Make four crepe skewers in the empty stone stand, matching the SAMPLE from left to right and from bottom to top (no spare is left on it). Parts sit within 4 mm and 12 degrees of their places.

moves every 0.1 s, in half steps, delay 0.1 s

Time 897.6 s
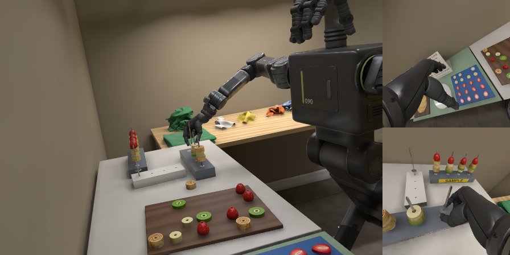C514 R489598576482590461405495531009t515530624i515564625m506546563r490543556l478542551e578527631 L558500391501600501593499537096t515512623i521394624m504394625r487393622l472396602e621511368

R498512499
R498518499
R498522499
R498520499
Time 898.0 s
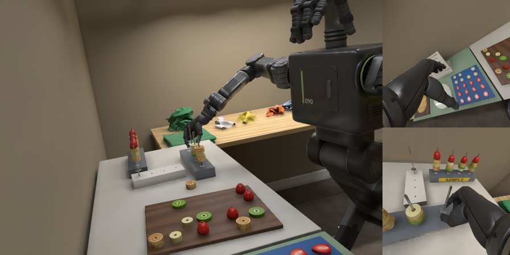C514 R489601576482590460405495531009t515530624i515564625m506546563r490543556l478542551e577527631 L558500391501600501593499537096t515512623i521394624m504394625r487393622l472396602e621511368

R500514497t500509498i501492498
R500508497t500503499i500497499
R498504499t500499500i500501500
Rt500499500i500501500
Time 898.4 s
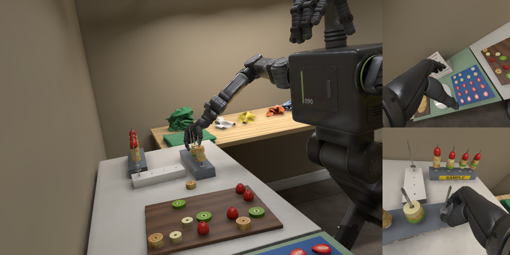C514 R489604576482590460405495531010t515530624i515565625m506546563r490543556l478542551e576528631 L558500391501600501593499537096t515512623i521394624m504394625r487393622l472396602e621511368

Rt500498500i500502500
Rt500498500i500502500
Rt500494500i500505500m500499502r500499501l500499501
Rt501494500m500499505r500499502l500500503
Rm500500506r500498506l500499504
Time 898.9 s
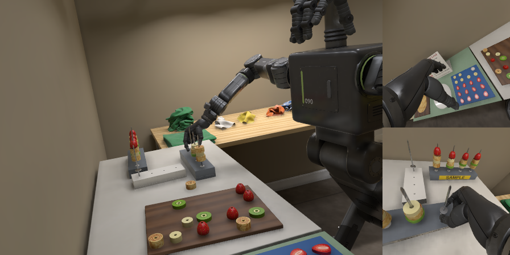C514 R489604576482590460405495531016t514526624i515569625m506545563r490543556l478542551e575528631 L558500391501600501593499537096t515512623i521394624m504394625r487393622l472396602e621511368

Ri500502500m500500506r500499504l501498505
Rt500499500i500501500m500500505r500497504
Rm500500502r500498503l500500502
Rm500500502r500499503l500500502
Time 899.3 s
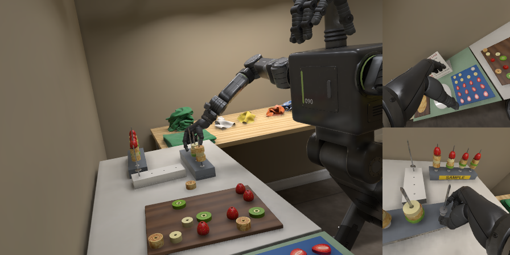C514 R489604576482590461405495531021t515522624i515572625m506545570r490541561l478540556e575528631 L558500391501600501593499537096t515512623i521394624m504394625r487393622l472396602e621511368

hold
Rm500500502r500501502
hold
Rm500499501l501499501
R498494499t500497500i500503500m500499501
R498474499
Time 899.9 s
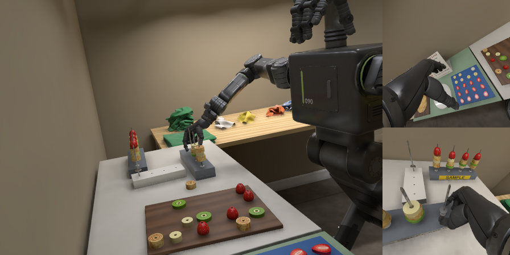C514 R489604576482590461405495531022t515522624i515572625m507544573r490540566l478540559e575528631 L558500391501600501593499537096t515512623i521394624m504394625r487393622l472396602e621511368

R501448498t500497500
R501420496
R497400490e523484500
R490396470e501496498
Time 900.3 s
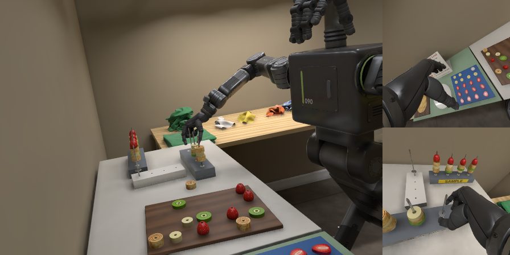C514 R489597576482590461405495531026t515519624i515575625m507543574r490540566l479539560e579525631 L558500391501600501593499537096t515512623i521394624m504394625r487393622l472396602e621511368

R485406448501502498500e471508498
R480426424e439520494
R476442409501502498500
R475464395500504497500
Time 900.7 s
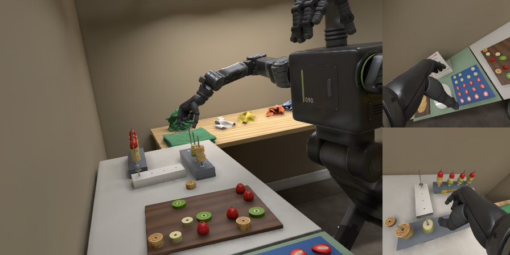C514 R486574566482591461406495532026t515518624i515575625m507543574r490540566l479539560e574526631 L558500391501600501593499537096t515512623i521394624m504394625r487393622l472396602e621511367

R474476389501506498500
R478490387
R482498385500504500500
R485506388500504500500
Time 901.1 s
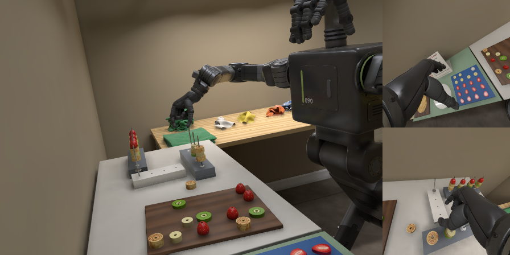C514 R481569543482591463406496535026t515518624i515575625m507543574r490540566l479539560e549532623 L558500391501600501593499537096t515512623i521394624m504394625r487393622l472396602e621511367

R487512389501504498500
R489518389501504498500
R492522388501504498500e414524399
R495526391503504500500e425518394
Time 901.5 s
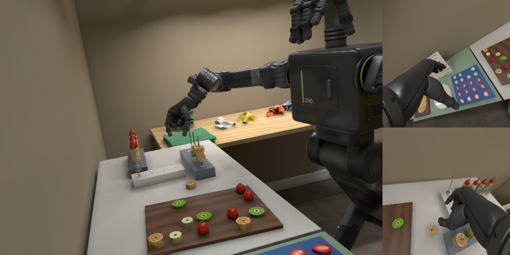C514 R478571519482591463408497538026t515518624i515575625m507543574r490540566l479539560e526539604 L558500391501600501593499537096t515512623i521394624m504394625r487393622l472396602e621511367

R499528393502504501500
R503534394500504500500
R506538396501504498500
R507540399501504498500
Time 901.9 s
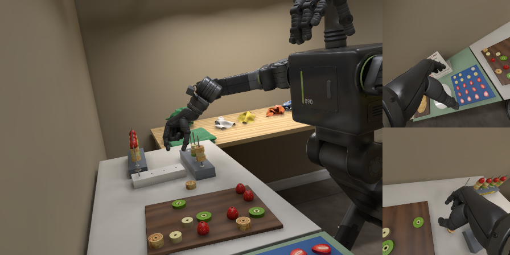C514 R477577498481592465409497540026t515518624i515575625m507543574r490540566l479539560e512544581 L557501390501600501593499537096t515512623i521394624m504394625r487393622l472396602e621511368

R507542399500504500500
R509546399500504500500e486514393
R513548401500504500500e492502396
R512550406500504500500
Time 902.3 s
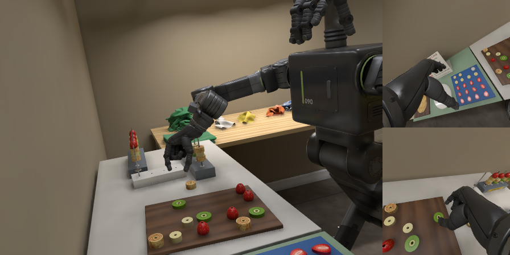C514 R479586475482592467410498543026t515518624i515575625m507543574r490540566l479539560e507548558 L557501390501600501593499537096t515512623i521394624m504394625r487393622l472396602e621511368

R513552414500504500500e506510406
R514550425e510506414
R512542439500502500500e513506430
R508530456
